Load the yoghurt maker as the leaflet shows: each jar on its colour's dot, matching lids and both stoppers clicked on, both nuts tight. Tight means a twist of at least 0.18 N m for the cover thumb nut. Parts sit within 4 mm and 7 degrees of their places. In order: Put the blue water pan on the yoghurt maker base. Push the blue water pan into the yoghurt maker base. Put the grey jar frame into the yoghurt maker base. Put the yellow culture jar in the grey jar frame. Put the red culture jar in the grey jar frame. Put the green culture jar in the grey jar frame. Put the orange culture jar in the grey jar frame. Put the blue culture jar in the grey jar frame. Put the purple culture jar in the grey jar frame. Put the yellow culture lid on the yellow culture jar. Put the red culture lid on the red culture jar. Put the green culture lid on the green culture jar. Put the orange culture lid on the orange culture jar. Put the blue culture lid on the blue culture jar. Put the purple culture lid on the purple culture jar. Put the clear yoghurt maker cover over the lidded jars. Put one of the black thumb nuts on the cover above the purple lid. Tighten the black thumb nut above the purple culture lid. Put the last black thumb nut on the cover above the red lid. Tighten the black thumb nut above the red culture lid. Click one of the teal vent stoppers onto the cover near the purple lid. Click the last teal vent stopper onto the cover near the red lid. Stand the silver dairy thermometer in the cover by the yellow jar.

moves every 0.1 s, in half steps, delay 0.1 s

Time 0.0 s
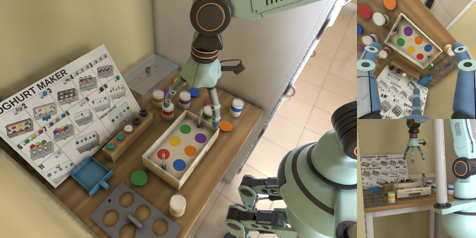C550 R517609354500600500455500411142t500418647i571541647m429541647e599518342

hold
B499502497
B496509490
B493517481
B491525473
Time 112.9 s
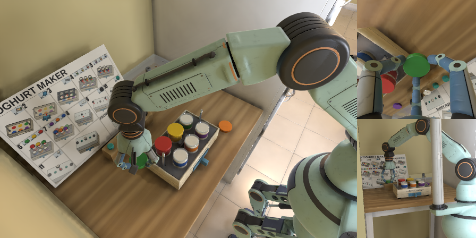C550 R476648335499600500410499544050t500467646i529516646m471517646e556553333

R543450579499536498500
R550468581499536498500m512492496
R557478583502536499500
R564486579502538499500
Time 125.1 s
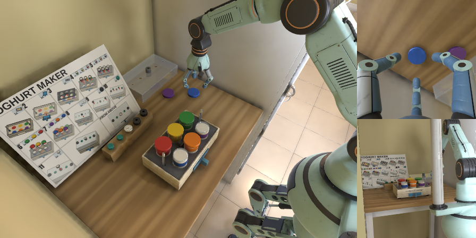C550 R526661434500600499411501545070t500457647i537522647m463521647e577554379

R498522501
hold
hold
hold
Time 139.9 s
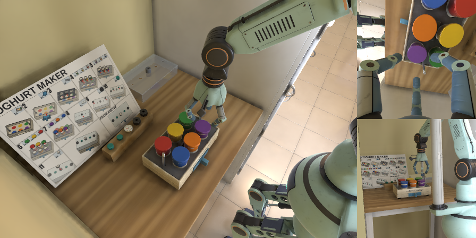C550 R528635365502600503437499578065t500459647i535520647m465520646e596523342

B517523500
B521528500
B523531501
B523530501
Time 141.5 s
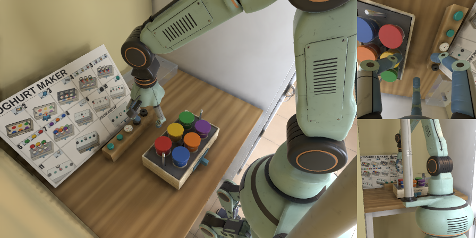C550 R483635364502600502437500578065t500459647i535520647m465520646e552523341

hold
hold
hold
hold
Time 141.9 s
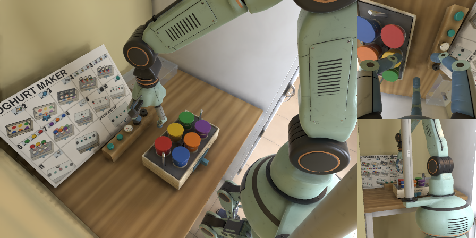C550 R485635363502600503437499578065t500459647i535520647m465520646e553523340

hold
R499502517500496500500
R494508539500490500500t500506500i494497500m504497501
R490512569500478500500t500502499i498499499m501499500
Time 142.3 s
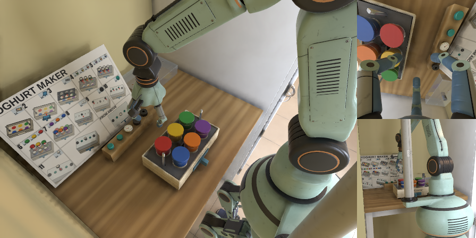C550 R484635364502600503436499577065t500459647i535520647m465520646e552523341

R488516591499468498500t500505499i493496498m506496499
R487520605499460498500t500505500i495497500m504498500
R485520612500456500500t500504501i497498501
R485518609500452500500t500504501i497498501m503498501
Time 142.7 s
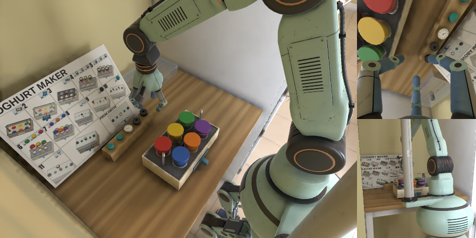C550 R482638383502600501420501561052t500465646i529517646m470517646e546528348

R485520609500448500500t500504500i497498500m504498500
R485520609501446502500t500503499i496498499m503498499
R486520611501446502500t500507498i491495497m509495497
R486520611500446500500t500502499i497499499m503498499
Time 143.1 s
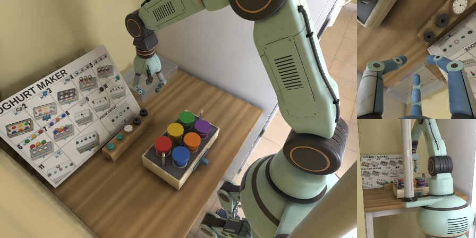C550 R479642407501600501404501527044t500470646i526514646m474515646e539537360

R485520609500448500500t500505499i494497498m506496498
R485520609501450502500t500497502i504502502m497502502
R484520608501454502500t500497501
R485520609501458502500
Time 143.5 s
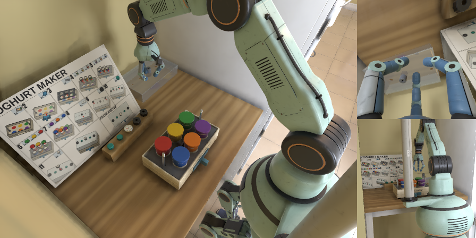C550 R476647431501600500401501488033t500474646i520512645m479512645e533551374

R486520601501464502500t500499500
R489514577501474502500i501501500
R493510551501484502500
R495504522
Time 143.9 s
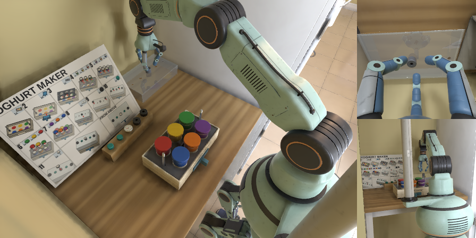C550 R473651452500600499408500462041t500471646i525514647m475514647e529571388

hold
hold
R500500500
R500502500
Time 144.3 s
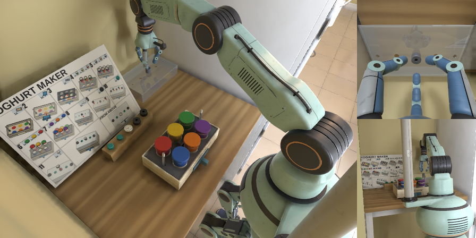C550 R473651455500600500409500459042t500471646i525515647m475514647e529575389

R498510501
R497518500500498500500
R497528500
R497534500
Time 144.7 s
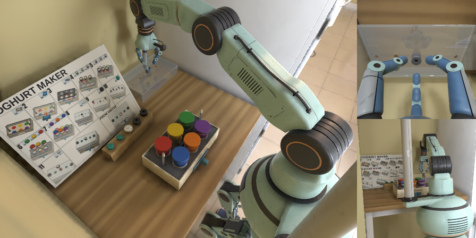C550 R473653455500600500409500459042t500471646i525515647m475514647e529576390

R500530500
R500524500t500506500i495497500m505497500
R500514500t500512500i489494500m511494500
R500506500t500512500i489494500m511494500
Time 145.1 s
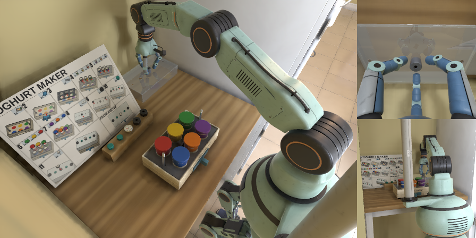C550 R472660455500600500409500459039t500472647i524514647m476514647e528578390

Rt500504499i494497498m506497498
Rt500512493i484491490m516490490
Rt500522487i474485481m527483480
Rt500521489i477486484m525484482
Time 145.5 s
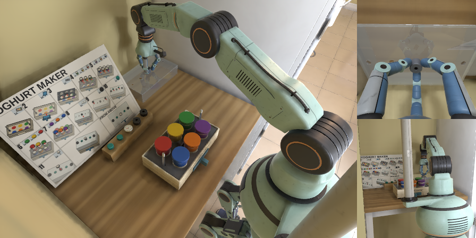C550 R472661455500600500409500459020t500481646i514509646m484510646e528579390

hold
Rt500523487i474484481m527482479
R500496500t500520489i477486485m524483483
hold
Rt500521489
hold
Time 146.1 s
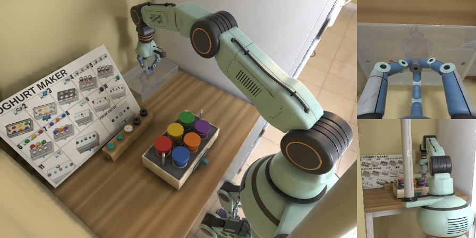C550 R472661455500600500409500459018t500482645i513508645m485509645e528579390

R502496499
hold
R500488500
R500476500
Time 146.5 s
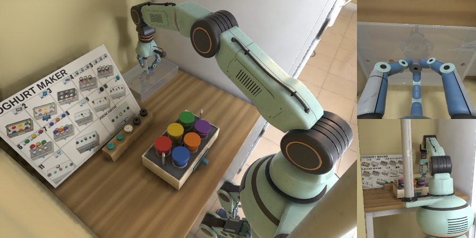C550 R473660455500600500409500459018t500482646i513508645m485509646e528578390

R506452498
R515424490t500522487i477484482m526482480
R530408480t500525485i474482479m529480477
R547410468t500528482i471481475m532479473
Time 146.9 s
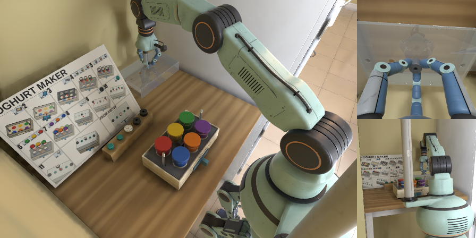C550 R474651454499600500409499459018t500482646i513508645m485509646e530572389

R560420457t500529481i470480474m533478471
R568434448
R575446437
R576458428
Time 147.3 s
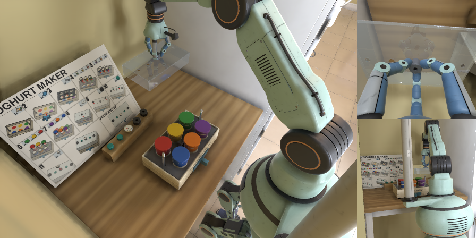C550 R486634445499600500409499459017t500482645i513508645m486509645e539549379

R572468424
R568474419
R563476413
R555476407
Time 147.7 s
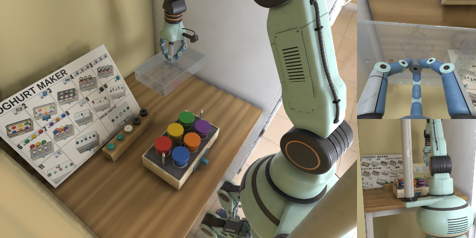C550 R501627429499600501409499459017t500482645i513508645m486509645e552531364

R548476402499502498500
R540478398
R531478398
R522478395t500529481i471479475m532477471
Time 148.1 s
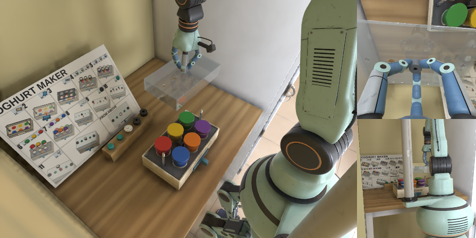C550 R511622410499600501409499460017t500482645i513508645m486509645e563521347

R512478393
R505478391
R498480389
R492480394
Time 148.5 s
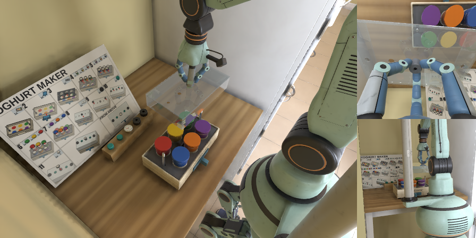C550 R515617384499600501408500460017t500482645i512508645m486509645e575516333

R484488398
R481502403
R482516423i472479475
R489526457
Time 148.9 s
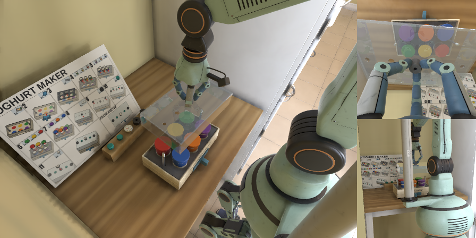C550 R513616362500600501408500460017t500482645i512508645m486509645e584515329

R493524482
hold
R499500498i473479476m531477471
hold
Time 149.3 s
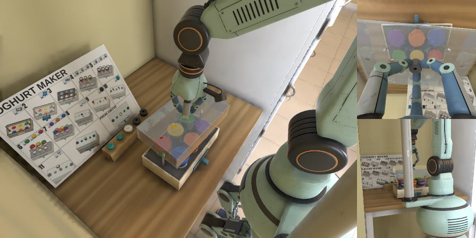C550 R511620356500600500409500460017t500482645i513508645m486509645e583515330

hold
hold
hold
R498500501
hold
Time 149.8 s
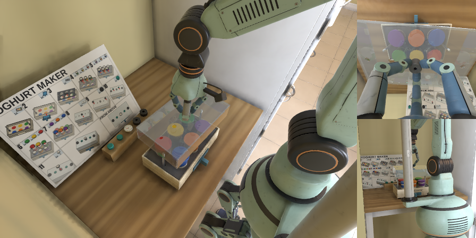C550 R511620356500600500409500460017t500482645i513508645m486508645e583515330

hold
hold
R499504498502496499500
R497510497500492497500t500530480i474479477m531477472
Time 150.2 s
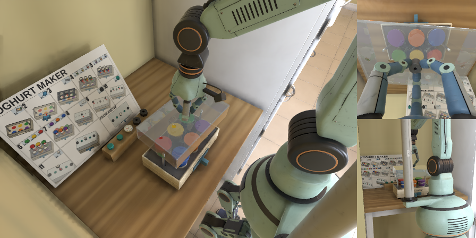C550 R511621356500600500409500459017t500482645i513508645m486508645e582515330

R497524497500492497500
R497536497502492499500
R499544498
R502546499
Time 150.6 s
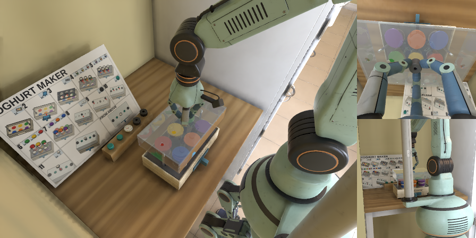C550 R510627355501600501411502454017t500482645i513508645m486508645e578515332

R500540500
R500530500
R500514500
hold
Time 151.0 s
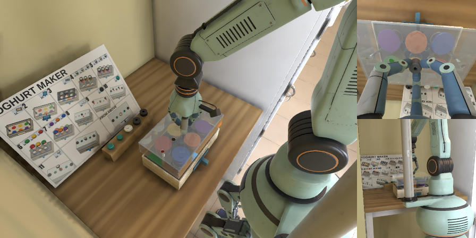C550 R510636355502600501411502454017t500482645i513508645m486508645e573516334

hold
Ri474479478m530476472
R500498500
R500500500
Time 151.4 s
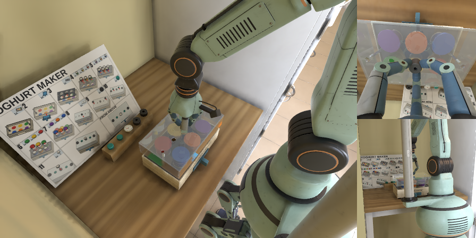C550 R511636355501600501411502454017t500482645i513508645m486508645e572516334

R503500500502498499500
R503502500
R502504499
R502506499i475479479
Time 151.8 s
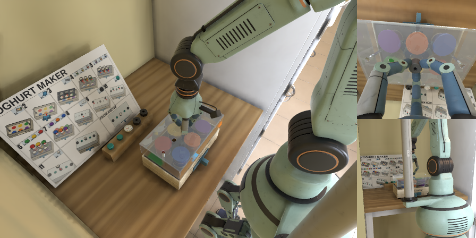C550 R511637356502600502412502453017t500481645i513507645m486508645e572516334

R500508500
R500510500
R500510500
R500508500
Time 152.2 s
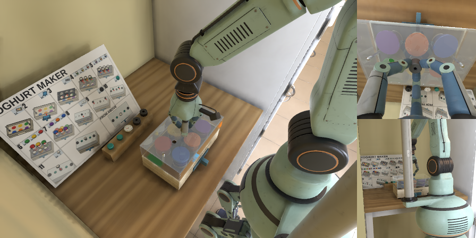C550 R511639355502600502412503453017t500481645i513507645m486508645e571517335

R500508500
R500508500
R500508500
R500508500
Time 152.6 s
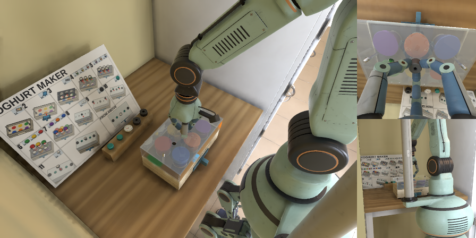C550 R511641355502600502412502453017t500481645i513507645m486508645e569517335

hold
R500498500
Rt500531479i476480480m529476473
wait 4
R502496499t500528482i477484483m529480476
R502498499t500514493i490491493m513489491
R500496500t500499500i501500500m499500500
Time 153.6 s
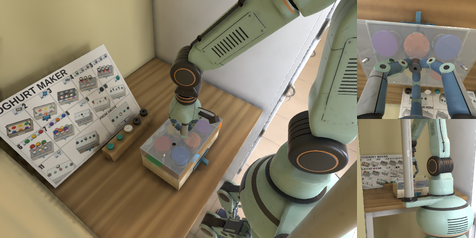C550 R511642355502600502412502453017t500482645i513508645m486508645e568517336

R500490500t500497500i502501500m498501500
R500476500t500496500i503502500m497502500
R498464501t500493500i508505500m493504500
R488458513500496500500i508505501m493504501
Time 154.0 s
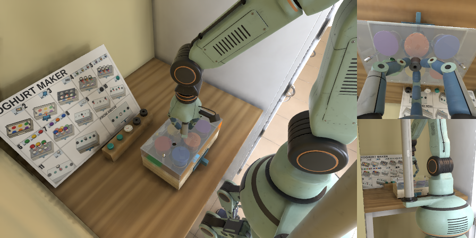C550 R511639355502600502412502453024t500478646i515509645m483510646e570517335

R469462529498490501500t500498501i506503501m495502501
R448488550498486501500m498501501
R431518567500484500500
R422534572500480500500
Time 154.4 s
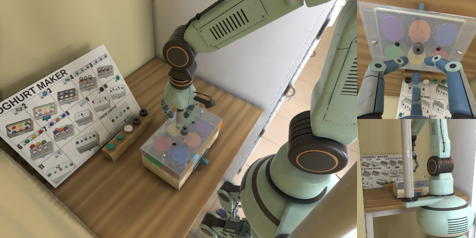C550 R505633361501600501415501447037t500473647i523513646m477513646e568517336

R422536572500478500500
R423536573501478502500t500499500
R423538573500478503500
R428548569500480503500
